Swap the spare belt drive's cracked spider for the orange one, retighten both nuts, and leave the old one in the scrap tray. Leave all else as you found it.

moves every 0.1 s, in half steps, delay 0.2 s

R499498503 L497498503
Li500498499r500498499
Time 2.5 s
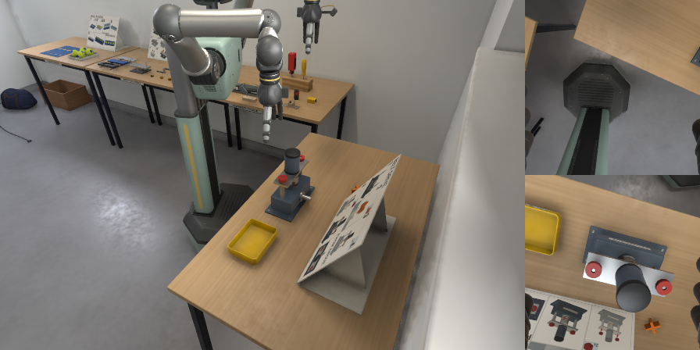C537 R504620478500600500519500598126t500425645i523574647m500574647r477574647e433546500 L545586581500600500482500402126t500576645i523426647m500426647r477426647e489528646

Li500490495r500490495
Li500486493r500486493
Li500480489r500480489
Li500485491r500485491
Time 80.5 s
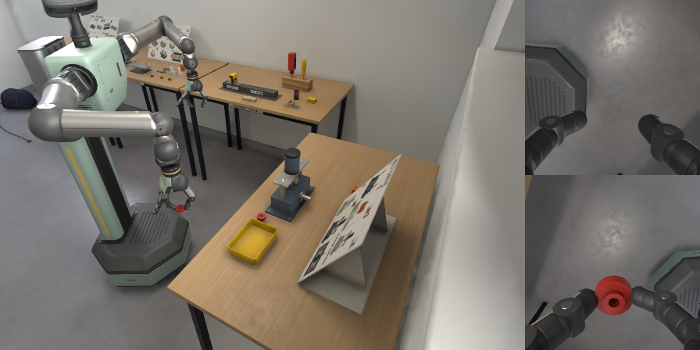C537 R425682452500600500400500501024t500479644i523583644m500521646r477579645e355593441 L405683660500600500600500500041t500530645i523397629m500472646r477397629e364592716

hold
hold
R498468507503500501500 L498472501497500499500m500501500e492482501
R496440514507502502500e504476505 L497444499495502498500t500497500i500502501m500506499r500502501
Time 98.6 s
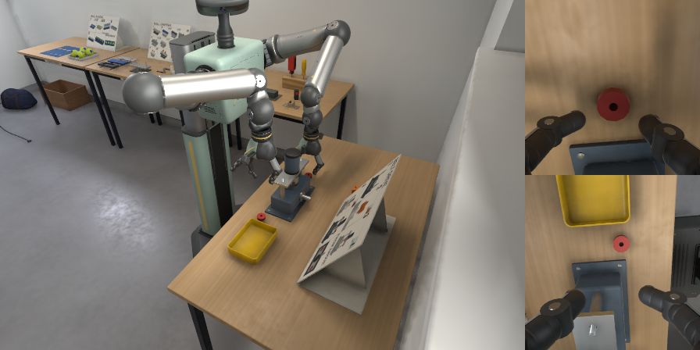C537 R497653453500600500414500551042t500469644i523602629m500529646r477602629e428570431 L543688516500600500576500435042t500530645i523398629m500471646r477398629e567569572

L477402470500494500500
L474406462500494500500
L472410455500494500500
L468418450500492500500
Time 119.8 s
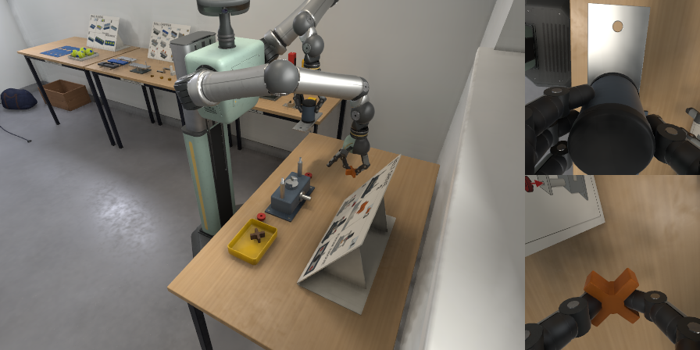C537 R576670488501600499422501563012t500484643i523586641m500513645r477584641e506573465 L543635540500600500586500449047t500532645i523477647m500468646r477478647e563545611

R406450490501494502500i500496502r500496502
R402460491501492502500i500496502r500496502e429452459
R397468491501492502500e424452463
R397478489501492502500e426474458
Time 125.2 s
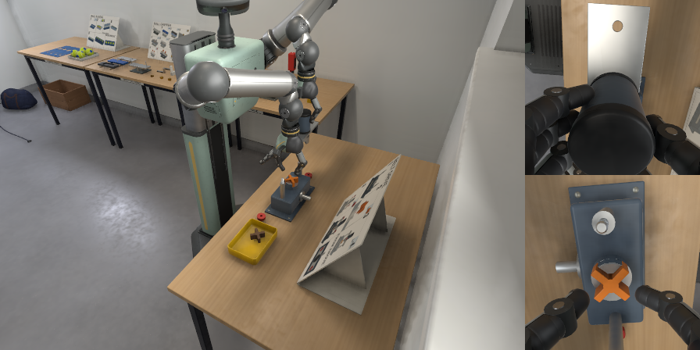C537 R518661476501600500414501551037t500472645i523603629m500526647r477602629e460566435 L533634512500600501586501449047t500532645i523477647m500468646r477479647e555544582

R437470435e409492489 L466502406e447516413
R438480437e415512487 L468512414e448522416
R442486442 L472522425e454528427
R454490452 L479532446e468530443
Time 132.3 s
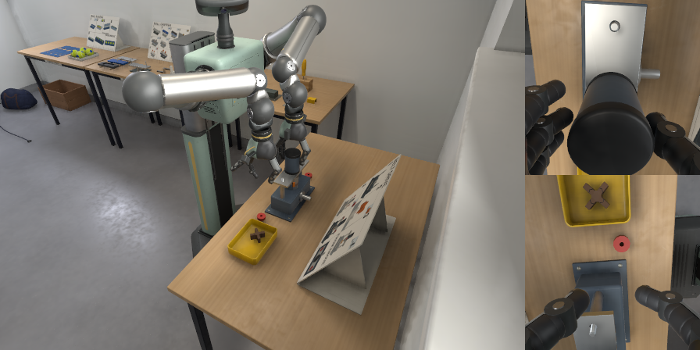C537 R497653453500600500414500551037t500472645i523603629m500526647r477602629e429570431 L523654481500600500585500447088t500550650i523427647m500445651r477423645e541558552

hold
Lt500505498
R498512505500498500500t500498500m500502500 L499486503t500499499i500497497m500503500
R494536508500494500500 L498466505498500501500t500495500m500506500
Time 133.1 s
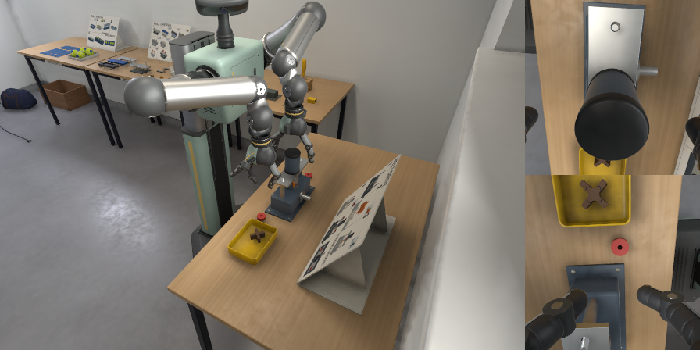C537 R496663455500600500411500545040t500471645i523602629m500528647r477602629e431575429 L523647482500600499585500447115t500567646i523401632m500435647r477398629e540554554

R495580510499488498500e519534489 L523500541500504500500t500494500m500510500
R497558510499492498500e516542490 L534524562500508500500t500494500m500511500
R498542507e508538491 L541542577500508500500t500493500m500512500
R499528504e507530496 L541550577500508500500t500492500m500512500
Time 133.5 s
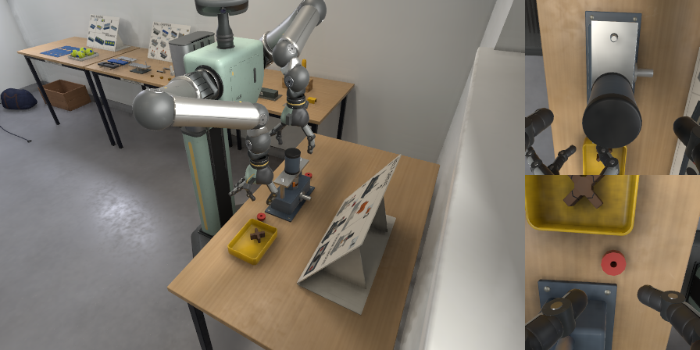C537 R495683456500600500407500536040t500470645i523602629m500528647r477602629e435582426 L526644488500600499584499445093t500558645i523401632m500447646r477398629e547552562

R499518503e506520498 L541558575500508500500t500492500m500511500
Re502508499 L539566571500508500500t500491500m500511500
L537574564500508500500t500491500m500512500
L533582558500506500500t500491500m500505500
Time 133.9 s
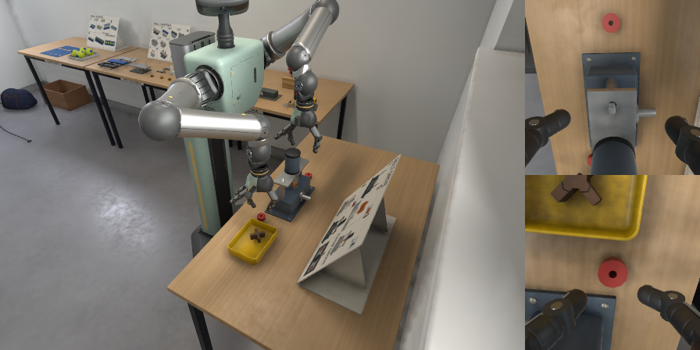C537 R495689457500600500407500536040t500470645i523602629m500528647r477602629e435586425 L536656504500600499580499440071t500550645i523401632m500461646r477398629e560556572

L526586546500506500500t500491500m500505500
L520588533t500491500m500503500e524548496
L512580521500502500500t500490500e515542488
L502562512500502500500t500499500
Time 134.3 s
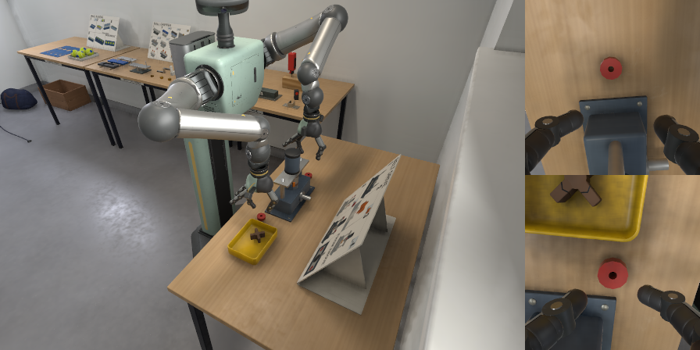C537 R495688457501600500407501536040t500470645i523602629m500528647r477602629e435587425 L543675515500600499577500436053t500541645i523401632m500470646r477398629e568566575

L499542504t500491498i500498498m500516496r500501501
L499532503t500498499i500496497m500501500r500500499
L499520503t500495500
L499508503m500493502
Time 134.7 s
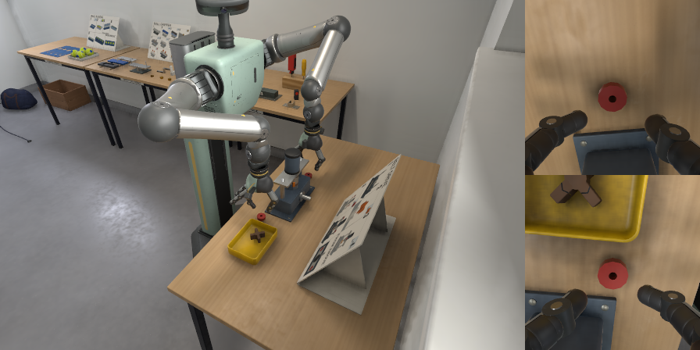C537 R494688457501600500407501536040t500470645i523602629m500528647r477602629e435587425 L544688517500600500576500435037t500533645i523402633m500478645r477398630e569573572

Lr500498498
Lr500498498
Lt500499500
hold
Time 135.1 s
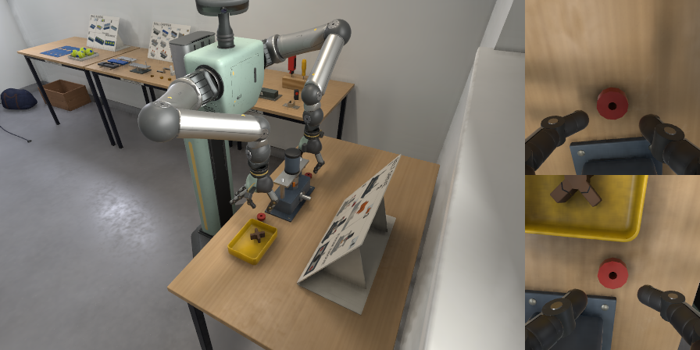C537 R495688457501600500407501536040t500470645i523602629m500528647r477602629e435587425 L544690517500600499576500435040t500530645i523397629m500473647r477402634e569574572

Lr500495496
L500498500
Lr500496496
Lr500497497
Lr500497497
hold
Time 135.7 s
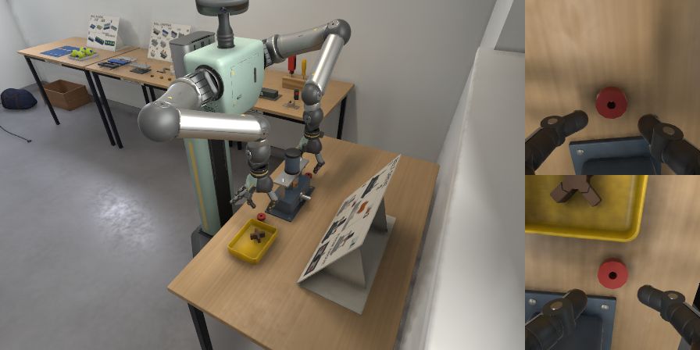C537 R495688457501600500407501536040t500470645i523602629m500528647r477602629e435587425 L544690516500600499576500435040t500530645i523397629m500473647r477401632e569574572

R499500503 L499502503
R499514503498498501500 L496514501
R501528502e516518497 L496526501r500496496
R501532502e509530495 L498532501
R499532503e507528496 L499532503
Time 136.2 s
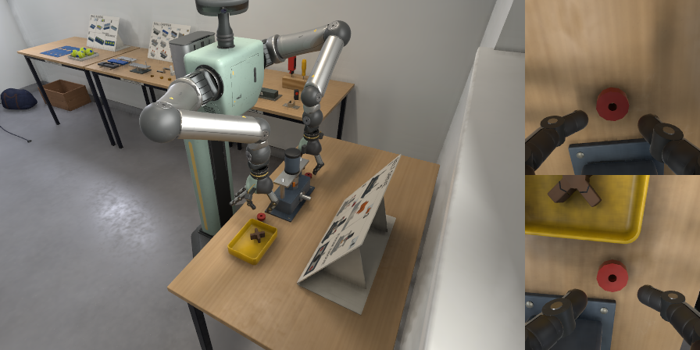C537 R495692457500600500406501535040t500470645i523602629m500528647r477602629e437588425 L543693516500600499576500435040t500530645i523397629m500473647r477400631e569576570

R496530501500500500500e510522499 L499528503
R498522501e508518499 L499520503
R499512503e499514498 L499512504
hold
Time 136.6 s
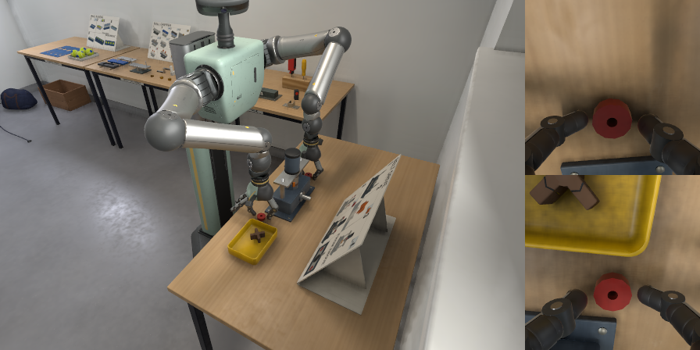C537 R494699456500600500406500535040t500470645i523602629m500528647r477602629e438593424 L543700516500600500576500435039t500530645i523397629m500473646r477400631e570580568

R501498502
hold
Lm500499501
hold
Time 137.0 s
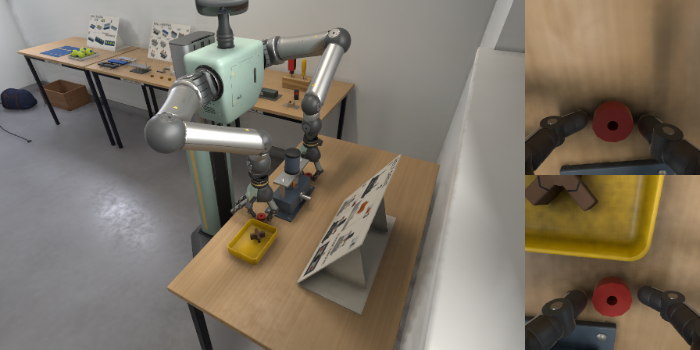C537 R495699456500600500406500535040t500470645i523602629m500528647r477602629e438594424 L543700516500600499576500435039t500530645i523397629m500473646r477400631e570580569

Rt500503500m500496500 Lt500497500m500503500r500498498
Rt500507500m500494500 Lt500493500m500506500
Rt500505500 Lt500490500m500504500
Rt500505500m500494500 Lt500495500m500504500r500497497
Rt500505500m500495500 Lt500495500m500504500
Rt500504499m500493498 Lt500495500
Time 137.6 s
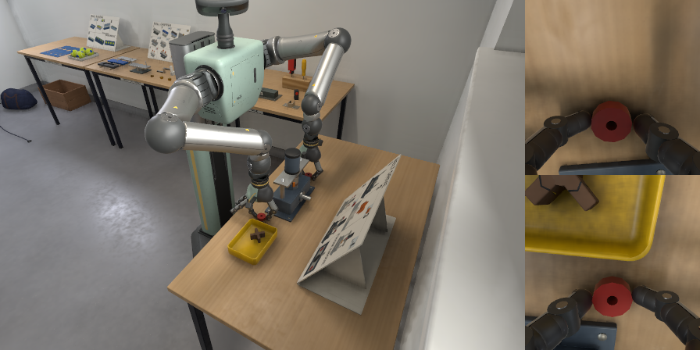C537 R495699456500600500406500535030t500475645i523602629m500523647r477602629e438594424 L544700516500600499576499435031t500525645i523397629m500476646r477401632e570580569

Rt500514495i500497502m500478491r500495504 Lm500504501
Rt500522490i500494505m500465482r500494505 Lt500497499m500500501
Rt500525489i500494505m500463480r500494505 Lt500490496i500503502m500514495r500498498
Rt500525489i500494505m500462480r500494505 L498504505t500480492i500506505m500527488r500501500
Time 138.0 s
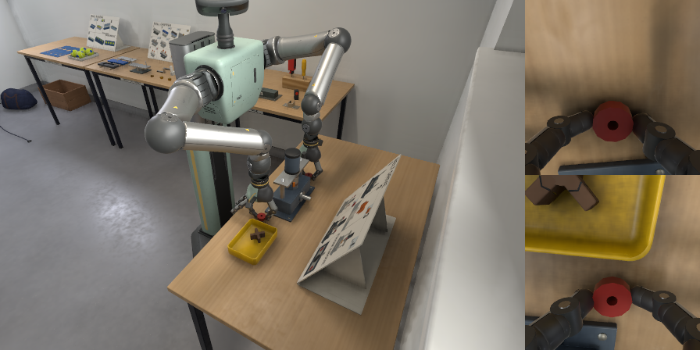C537 R495699456500600500406500535026t500477644i523599632m500520646r477599632e437594424 L543699516500600499576499435028t500524645i523397629m500478647r477401632e570580569

Ri500494505r500494505 Lt500474488i500506505m500537480r500504503
Ri500493505r500493505 Lt500475489i500506505m500536481r500505504
R499486503i500494504r500493504 L497488503t500475489i500506505m500536481r500504503
R501466502r500493504 L497464503i500507505
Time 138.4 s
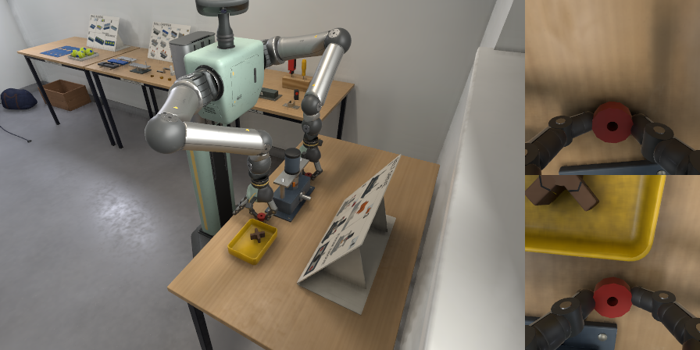C537 R495699456500600500406500535025t500478644i523592638m500520646r477592638e437594424 L543700516500600499576499435024t500522644i523404634m500480645r477408638e570581569

R501440504i500496502r500493504 L496432501i500507504r500502501
R502416506i500496502r500493504 L493406498i500506504e488438521
R504404507i500496502r500494503 L490394489i500506504r500502501e478430516
R508402510i500495503e499454509 L487394479i500507504r500504502
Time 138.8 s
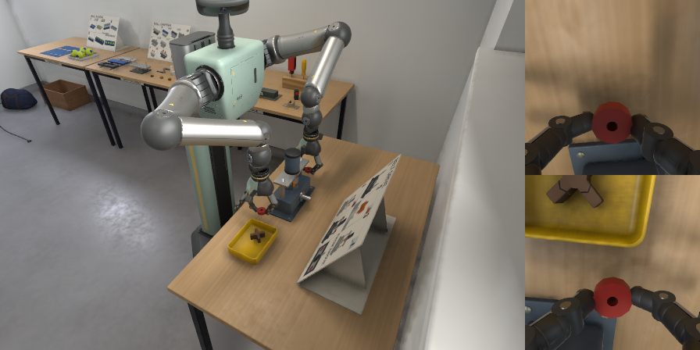C537 R495687457501600500406501535025t500478644i523586641m500520646r477583643e434590425 L543686515500600499576499435024t500521644i523412640m500480646r477411640e569571572

R515404512i500495502r500497501e509438514 L484396467i500503502r500505503
R524404515e517424519 L479400457
R534412520e530422526 L472416450i500501500r500505502
R547416526i500497501r500499501e541414532 L466434444i500500499r500503501
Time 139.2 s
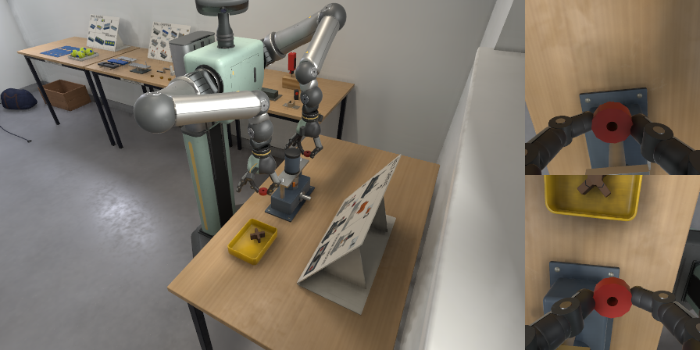C537 R498666459501600500406501535025t500478644i523580644m500520646r477579645e434577428 L539664508500600499576500435024t500521644i523416643m500480646r477415642e562558573

R552440529e551430531 L471464453i500500499r500503501
R557466531e560456526 L478492467i500503501r500504502
R547496526 L490516484t500476490i500505502
R532516519 L497524497
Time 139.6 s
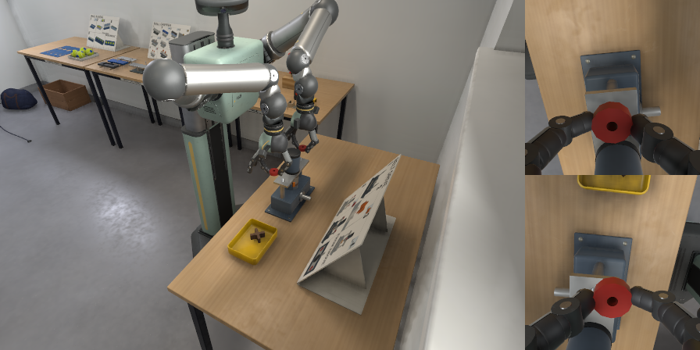C537 R509653464500600499406500535025t500478644i523578645m500520646r477578645e445562434 L533655498500600500576500435024t500521644i523418643m500480646r477420644e554555566

R517526511 L499520503
R504526505
R497520503 L497500503
hold
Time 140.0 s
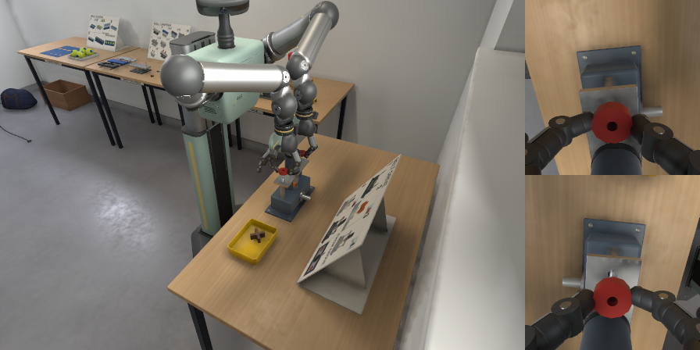C537 R514658466500600500406500535025t500478644i523578645m500520646r477578646e451563435 L533659497500600500576500435024t500521644i523422645m500480646r477422645e554557564

hold
hold
hold
hold
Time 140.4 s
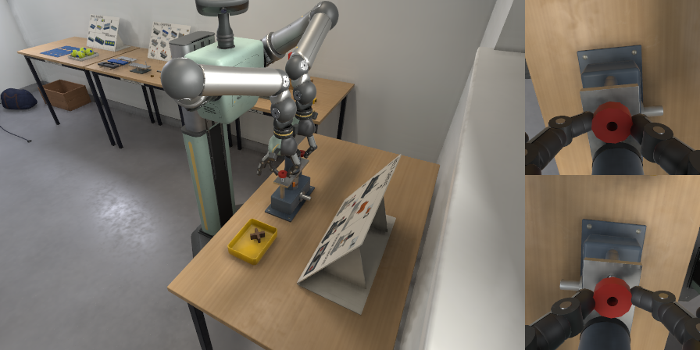C537 R514659466500600500406500535025t500478644i523578645m500520646r477578646e452564434 L532659497500600499576500435024t500521644i523422645m500480646r477422645e554557564

R501502502 L497502503
R500506500 L495506504
R498508501 L495508504
R498506501 L497508503
R497506503 L499508504
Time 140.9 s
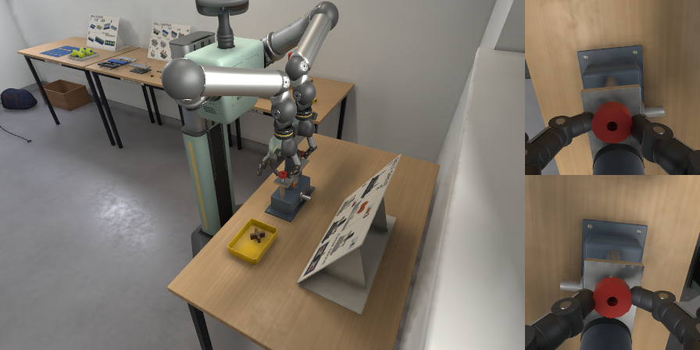C537 R514660466500600500406500535025t500478644i523578645m500520646r477578646e452564434 L532660497500600499576500435024t500521644i523422645m500480646r477422645e554558564

R496510501 L499508504
R498510501 L499510504
R499508503 L499510504
hold
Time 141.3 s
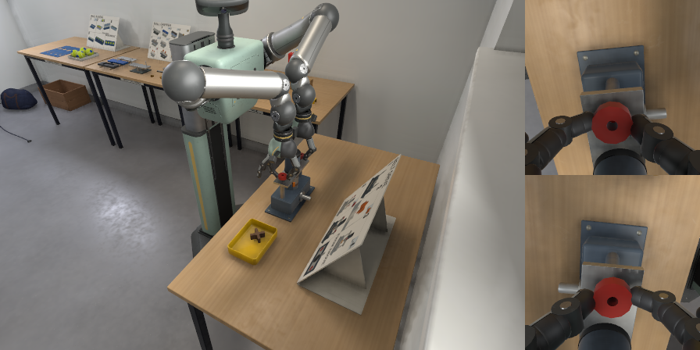C537 R514662466500600500406500535025t500478644i523578645m500520646r477578646e452566434 L532662497500600499576500435024t500521644i523422645m500480645r477422645e555559563

hold
R499500503t500519493m500471487 L500500506502500499500t500481493m500528487
Rt500507498m500489497 L500502506t500493498m500510497
Rt500499500m500500501 Lt500501500m500500501
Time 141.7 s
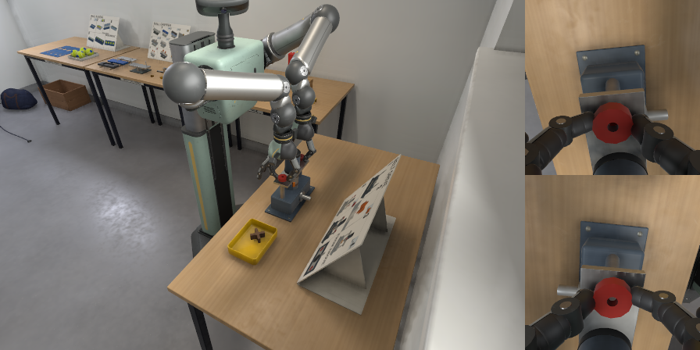C537 R514663466500600500406500535025t500478644i523578645m500520646r477578646e452566433 L532663497500600499576500435024t500522644i523422645m500480645r477422645e555560563

Rm500501500 L500500506m500499500
hold
Rt500499500 Lt500500499m500499500
Ri500502499m500501500r500502499
hold
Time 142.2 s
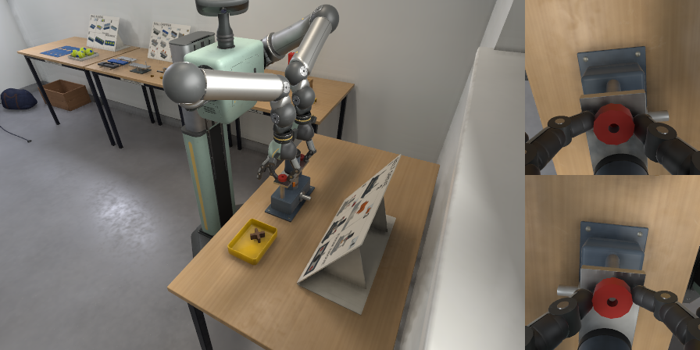C537 R514663466500600500406500535030t500475644i523578645m500523646r477578645e452566433 L532663497500600500576500435029t500525644i523422645m500478646r477422645e555560562

R501498502 L501498502t500499500
R511494496 L508492491
R523490494 L516488486
R535492515500502500500t500501500m500497499 L535488503m500502499
R535494539m500492498e547484520 L545490525m500507497
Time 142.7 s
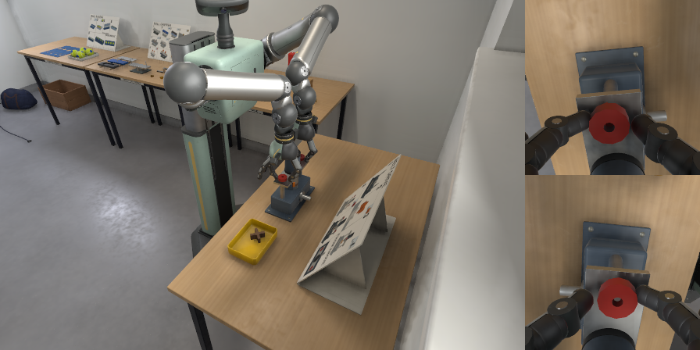C537 R516662465500600500406500535037t500475644i523579644m500530648r477579645e454566434 L533662496500600501576501435035t500524644i523422645m500472648r477422645e554560562

R501496540m500487497 L511494538m500512497
R457498521m500487497 L461498535m500512497
R428498474t500499500i500509495m500498499r500510495 L421500498t500501500i500489495m500502500r500489494
R434494438i500516491m500502501r500514492 L417500457i500486492m500497501r500485491
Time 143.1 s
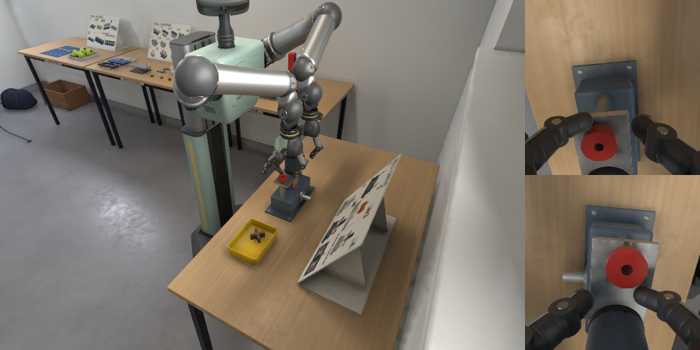C537 R516662471500600499407500536028t500476644i523579644m500521646r477579645e456564435 L535662502500600500576500435027t500524644i523422645m500479645r477422645e557558567

R482500441i500515491m500504501r500512492 L460502444t500497500i500486492r500485491e465508453
R534502476t500509499i500510494r500508494 L517504464t500489499i500490493r500489493
R566500532t500504499i500506495r500508494e582480524 L573498511i500492494r500492495
R564502575t500501500i500505496r500508494e589478531 L588498554t500498500i500493495m500499501r500494495
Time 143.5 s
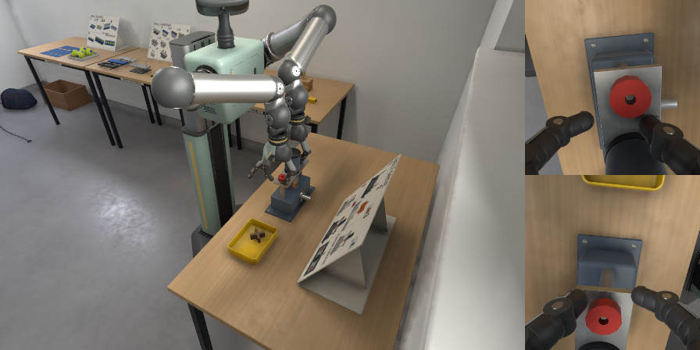C537 R512662460501600501407500536033t500473645i523595635m500524646r477593637e449567432 L527662492501600501576500435033t500528645i523406636m500477646r477406636e551559559

R513502569i500505496r500506495e534490514 L539498563i500494496r500495496
R456500526m500491499 L471500539m500509499r500497497
R424498465m500497500r500502498 L420502489i500499499m500503500r500498498
R432494426i500501499m500499500 L411502450i500498498m500501500r500499499
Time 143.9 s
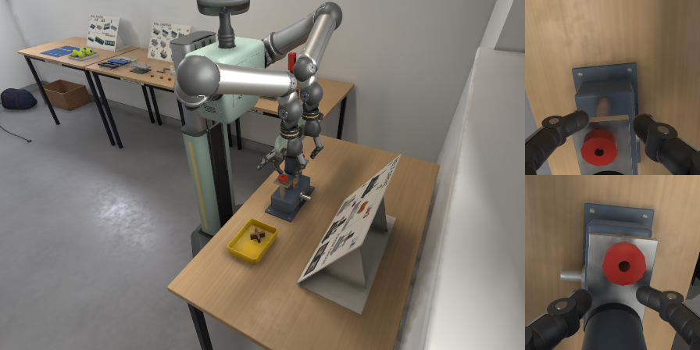C537 R516662472499600499407500535033t500474645i523601630m500525646r477600631e456564435 L536662503499600500576500435033t500526645i523399631m500475647r477399631e558558567

R482498434r500501499 L458502440
R535500478t500509498 L519502462t500490498i500497497r500499499
R569498535t500504499e582478523 L573494509e518496521
R565498577 L585494551t500498500i500497497e537488553
